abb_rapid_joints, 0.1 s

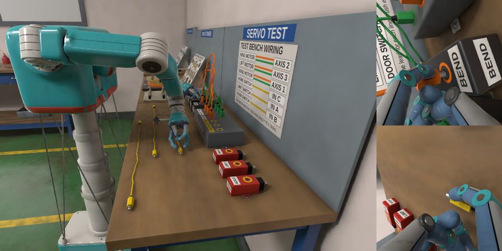R joints 90 21 -113 85 83 -92 33, 438 -208 862, 7 -69 -72, 65 58 -49, 0, tips 0 26 78, 25 0 124, 0 25 124, 16 0 92. L joints 42 64 -63 107 19 -26 102, 552 239 911, 74 -42 -52, -67 -43 -61, 0, tips 0 -26 79, 17 0 126, 0 -19 126, 15 0 92. Torso joints 485. Base. Camera 426 -950 1256, 5 92 -39, 100 -5 0
T_ROB_R: MoveAbsJ [89.5,20.5,-113.5,85.0,83.2,-92.3,33.3], vmax, fine, tool0;
T_ROB_R: g_MoveTo 0.0;
T_ROB_R: Set_thumb [0.0,26.0,77.9];
T_ROB_R: Set_index [24.9,0.0,123.6];
T_ROB_R: Set_middle [0.0,25.0,123.7];
T_ROB_R: Set_ring [15.5,0.0,91.6];
T_ROB_L: MoveAbsJ [42.3,63.7,-63.5,107.2,18.8,-26.2,102.2], vmax, fine, tool0;
T_ROB_L: g_MoveTo 0.0;
T_ROB_L: Set_thumb [0.0,-25.8,78.7];
T_ROB_L: Set_index [17.2,0.0,126.0];
T_ROB_L: Set_middle [0.0,-18.6,126.1];
T_ROB_L: Set_ring [14.6,0.0,92.0];
Set_torso [485.4];
Set_base [0.0,0.0,0.0];

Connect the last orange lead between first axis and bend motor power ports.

T_ROB_R: Set_thumb [0.0,23.0,84.2];
T_ROB_R: Set_index [24.8,0.0,123.6];
T_ROB_R: Set_middle [0.0,25.1,123.7];
T_ROB_R: Set_ring [20.3,0.0,81.4];
T_ROB_L: MoveAbsJ [42.2,63.5,-63.4,107.2,18.6,-26.4,102.2], vmax, fine, tool0;
T_ROB_L: Set_thumb [0.0,-23.4,84.6];
T_ROB_L: Set_index [3.4,0.0,120.2];
T_ROB_L: Set_middle [0.0,-4.7,120.3];
T_ROB_L: Set_ring [17.7,0.0,84.1];
